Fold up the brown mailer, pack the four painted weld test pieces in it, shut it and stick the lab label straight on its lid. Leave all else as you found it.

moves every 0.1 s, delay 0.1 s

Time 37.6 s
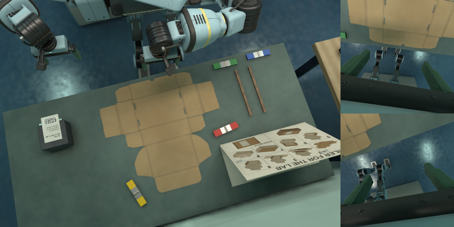C577 R404724353500600500401500483110e355685410 L497727348501600500401501483110e566688377

hold
B500498501
B500492504
B501484509
B501477512
B501471515
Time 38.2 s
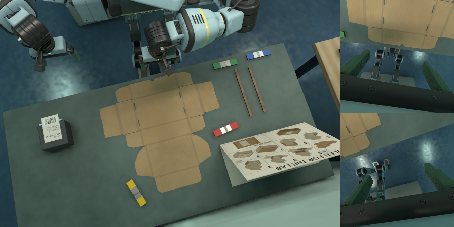C577 R401724350500600500402500481110e350685406 L494727347500600500402500481110e562688378

B501468516
B501468517
B501470516
B501474515
B501479512
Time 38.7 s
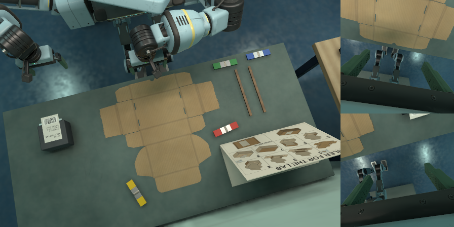C577 R392724342500600500403500476110e340685397 L484727345501600500403501476110e552688379

B501486507
B500494503
hold
hold
hold
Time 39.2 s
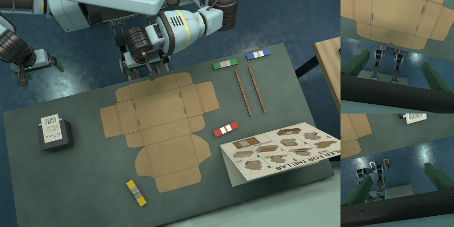C577 R390724340500600500403500474110e335685392 L482727344501600500403501474110e548688380

hold
hold
hold
hold
hold
R499501500
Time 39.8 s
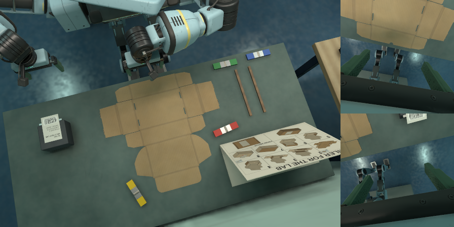C577 R389724340500600500403500474110e335685392 L482727344501600500403501474110e548688380

R497501500500502499500
R494502500500503498500
R492504500500504497500e493509505
R490506500500505497500e492510506
R489507500500506496500e490514506
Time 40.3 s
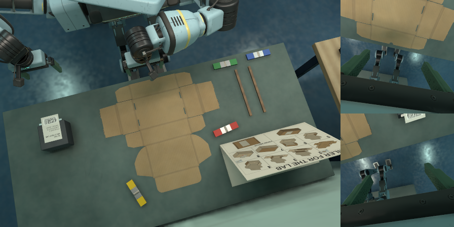C577 R386726340504600500402504480110e332689394 L482727344501600500403501474110e548688380

R488509499500507495500e488518506
R488511499501507494500e488521506
R489513499501507494500e488523505
R491515499501507493500e488526504
R494516499502507493500
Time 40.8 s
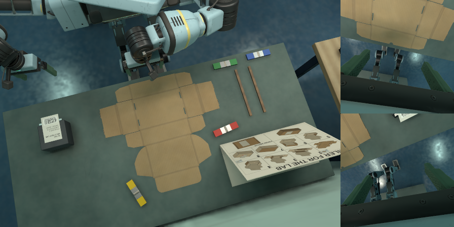C577 R381731339514599499401514491110e327698396 L482727344501600500403501474110e548688380

R497519498503506493500
R501521497503506493500
R506521497503504492500
R511521496503503493500e497533489
R516520495503502494500e500533483
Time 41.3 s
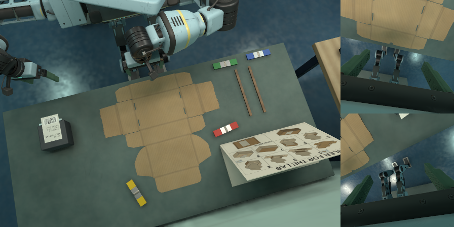C577 R382743338529596502404529503110e322718393 L482727344501600500403501474110e548688380

R520519494503500494500
R525517494503498494500e507528476 Le500500500
R529515495503497496500e510525471
R533512495502496498500e513521470
R534510496501496499500e516515470
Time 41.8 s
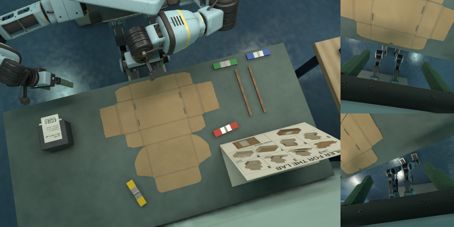C577 R394751335537593508407537502110e325731383 L482727344501600500403501474110e548688380

R535508497501495500500e518512469
R536506498500494501500e521507468
R535504499499494502500e522503469
R533502501499494503500e521498472
R531501502498494505500e522493473
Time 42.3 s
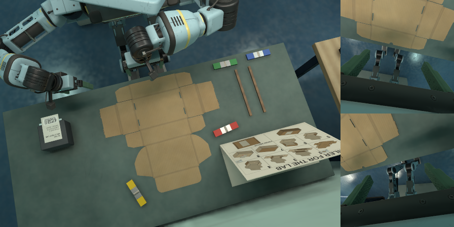C577 R415754334533594512406534491110e337736363 L482727344501600500403501474110e548688380

R529500502497494505500e523488475
R527500502496495505500e520488479
R523499503496496506500e519489481
R519498503496496506500e520486483
R517499502496496506500e517486486
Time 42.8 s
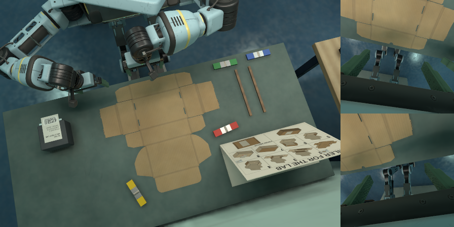C577 R428754335521597509404522481110e348729351 L482727344501600500403501474110e548688380

R514499502496497505500e515487489
R511499502497498504500e511489492
R508499501497498503500e509491494
R506500501498499503500e509491495
R504499501498499502500
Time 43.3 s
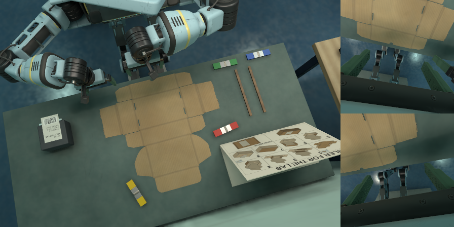C577 R434754336513599504404513476110e355723347 L482727344501600500403501474110e548687380

R503499500499499501500
R501500500
hold
hold
R500501500500500500487 L503502501500500500487
R503508501 L515514506500500501500
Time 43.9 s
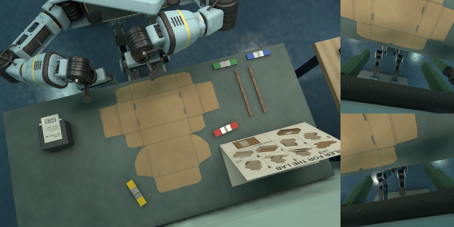C577 R435754336512599503404512475110e356723346 L482727344501600500403501474110e548688380

R505516501500500500479 L529526511499500502474
R507519501 L538532513499500503500
R507519501500501500486 L538533513500500503487
R505520502 L536533514500500503500e541520518
R504520501500500500486 L536532513500500503487e538519521
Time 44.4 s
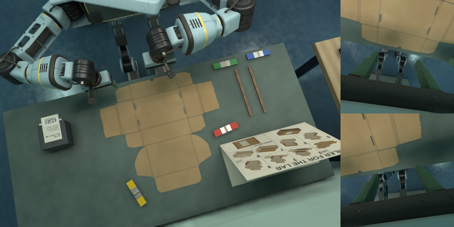C577 R437761337512599503404512475071e357726345 L497740349497600499403497474071e566696384

R504520501 L537532513499500502500
R505520501500500500487 L537533514499500502486
R504520501 L536533514500501502500
R503519501500500500492 L535534512500501503492
R503520501e500506500 L530538510500500503500
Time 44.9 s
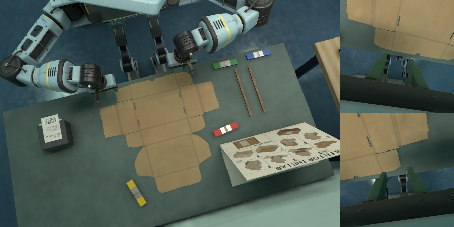C577 R440773337512599503404512475038e357733345 L518759357492600498404491475037e590711400

R503520501 L523543509499500502500
R502520500 L512547505499500502500e511522512
R501519500e501506500 L504547502e505520503
R501512500e501504500 L500529500
R500504500
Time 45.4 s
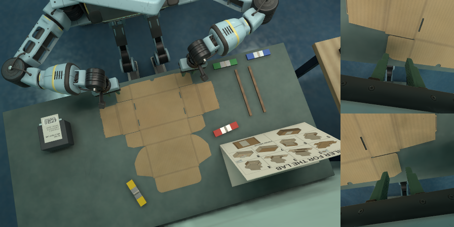C577 R441783338512599504404512475036e358735345 L526781360488599497404488475036e595721406

L500500500
hold
R501502500 L501502500
R504514502 L505511501
R507526504 L509521502
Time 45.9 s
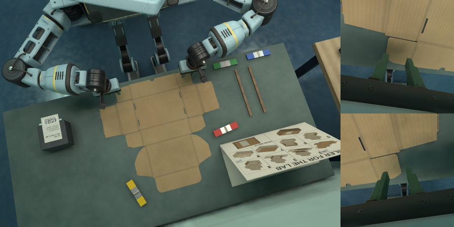C577 R441785338512599503404512475036e358737345 L527784360488599497404488475036e596723406

R506526503 L507522502
R503518501 L503517501
R500509500 L500509500
hold
hold
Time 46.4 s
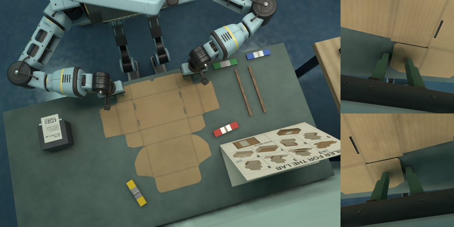C577 R443794339512599503404513475036e360741344 L529793361488599497404488475036e597727407

hold
R500501500 L500502500
R500503500 L500503500
hold
hold
R500503500500500500500
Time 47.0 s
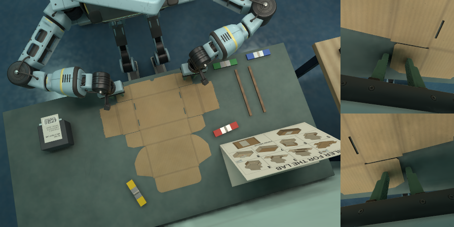C577 R443794339512599503404512475036e359741345 L529794361488599497404488475036e597727407

hold
hold
L500502499
L500503500
L500503500
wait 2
R505502500 L496502499
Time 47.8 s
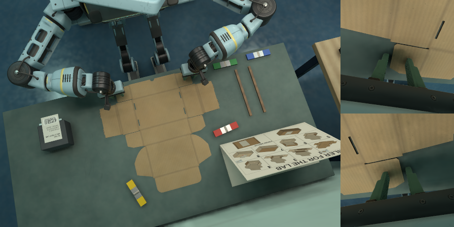C577 R443794339512599503404512475036e360741344 L529794360489599497404488475036e597728407

R509501501 L493501498
R508500500 L493500498
R504499500 L497499498
R503494500 L497494499
R503488501 L497488499
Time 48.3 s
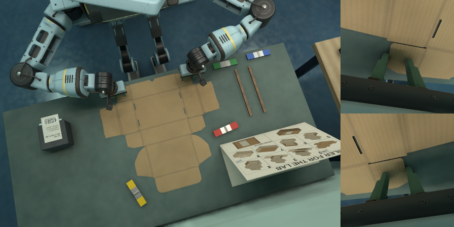C577 R445794339511599503404511475037e362741343 L527793360489599497404489475038e595727405

R505484502 L496485499
R506483502 L494484498e499490498
R508484502 L492484498e496489495
R507486502 L493486498
R499493500 L502494501
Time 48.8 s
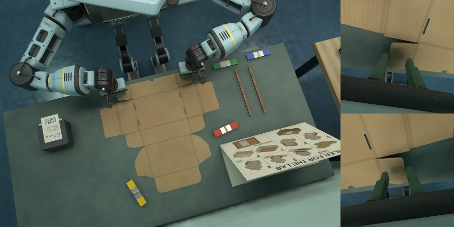C577 R447786339511599503404512475036e364739342 L525786359489599497404489475037e595724404

R488504497 L512504504
R488516497 L512516503
R493524498e493508505 L506524501
R499520499e498505502 L501520500
R502509500 L498509499
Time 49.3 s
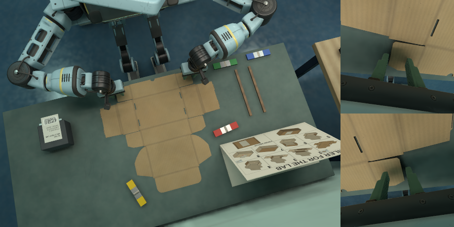C577 R444793338512599503404512475036e360741344 L529793360488599497404488475036e596727407

R504502501500500499500 L496502499500500501500
R506498502500500498500 L494498499500500502500
R507490502501500496500 L493490498499500504500
R508482502502500494500 L492482498498500506500
R513479504502500492500 L486478497497500508500
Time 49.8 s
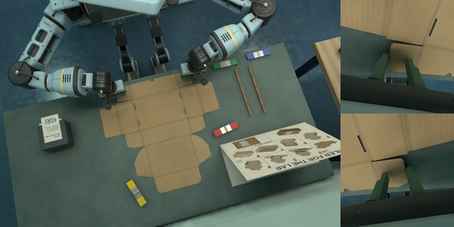C577 R446790339516599504404517476038e360740344 L526789360484599496405483475038e597726407

R520480506502500492500 L481479495498500508500
R527484507502500492500 L474484493498500508500
R529487507502500492500 L472488492498500508500e493495488
R529488508502500492500 L471488493498500508500
R527489508502500493500 L473489493498500507500
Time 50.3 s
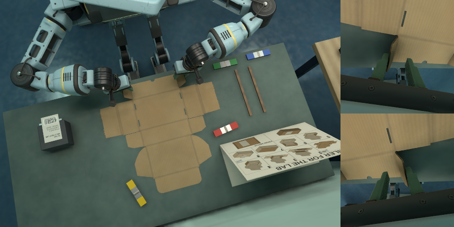C577 R459781342529595508408530476036e366740341 L514781356471595492408470476036e594724403

R527496507502500493500 L473495493498500507500
R526504506502500493500e511507496 L474503493498500507500
R523510506502500493500e509510498 L477509493498500507500
R519514505501500493500e505512500 L481514495498500507500
R515517504501500494500 L485517497498500507500
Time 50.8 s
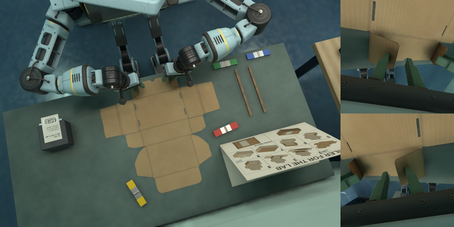C577 R471783346541591511412542477036e372744339 L501783353459591489412458477036e590728397

R511518503501500495500 L489518497499500505500
R507517502501500497500 L493516498499500503500
R503514501 L496513499
R501508500 L499508500
R500502500 L500502500
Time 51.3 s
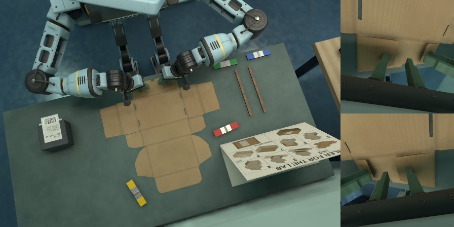C577 R475790347545588511414547478035e373749340 L497790352455588488415453478036e589733396

R496492499499500504500 L504491501502500496500
R491478497498500507500 L510478502503500493500
R487463495498500507500 L514464503502500493500e501472502
R483459493499500506500 L519460503501500494500e503470507
R476468482499500505500 L529469496501500494500e507480512
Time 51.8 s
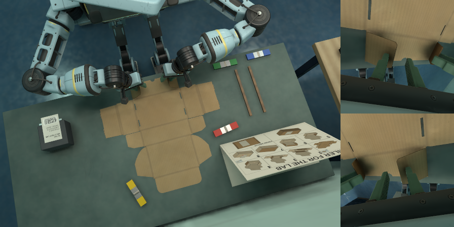C577 R470777344537593509410538477036e373740338 L503776353463593490410462477036e590723397

R471482471499500506500 L539483488502500494500e509491514
R469494463499500506500 L545495482502500494500
R469503461499500506500 L547503480502500494500
R468507460499500505500 L548507481502500494500
R467507461498500505500 L547507482501500494500
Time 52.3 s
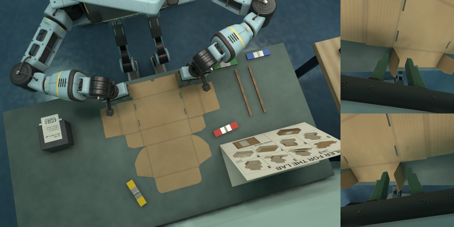C577 R453774326527596507407528476036e365736341 L527773345473596493407473475036e594722404

R465509464498500506500e486495506 L548510486501500494500e505501512
R463513468498500506500 L548513490501500494500e507503512
R461517471498500506500 L549517494501500494500e508505514
R462521475498500506500 L545522497501500495500e506506511
R470532482498500506500 L535532499501500494500
